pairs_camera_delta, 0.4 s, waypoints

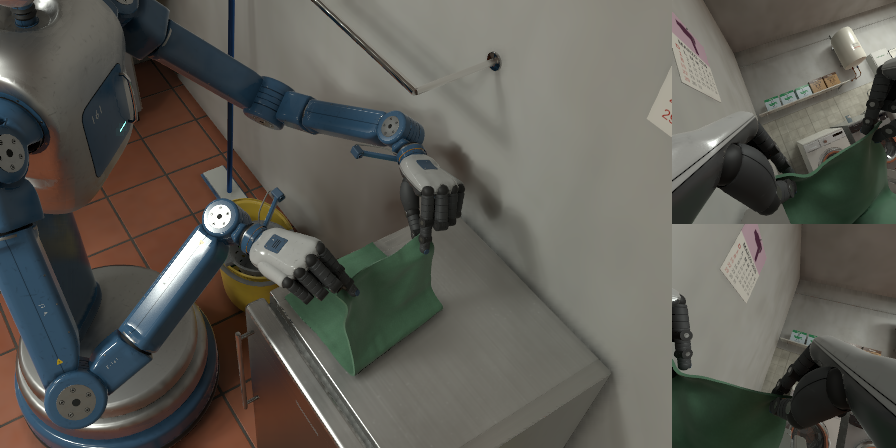R 21 131 1401, 71 66 25, 40 -9 -91, 0, tips 24 51 178, 31 70 178, 9 64 89, -14 61 79, -32 60 72. L 184 43 1492, 4 100 1, -40 1 92, 0, tips 19 -45 176, 25 -66 176, 9 -64 89, -14 -61 80, -32 -59 73. Camera 2176, 4 -66 -75

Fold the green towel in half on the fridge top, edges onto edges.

R: position x=-30 y=+2 z=+57 rotation rx=+0.1 ry=-1.8 rz=+1.0 thumb thumb_x=+0 thumb_y=+28 thumb_z=-11 index index_x=-2 index_y=-24 index_z=-11 middle middle_x=+0 middle_y=+0 middle_z=+0 ring ring_x=+0 ring_y=+1 ring_z=+0 little little_x=+1 little_y=+0 little_z=+0 | L: position x=-30 y=+2 z=+58 rotation rx=-0.6 ry=-0.4 rz=-2.4 thumb thumb_x=+6 thumb_y=-25 thumb_z=-8 index index_x=+3 index_y=+23 index_z=-11 middle middle_x=+0 middle_y=+0 middle_z=+0 ring ring_x=+0 ring_y=+0 ring_z=+0 little little_x=+1 little_y=+0 little_z=+0
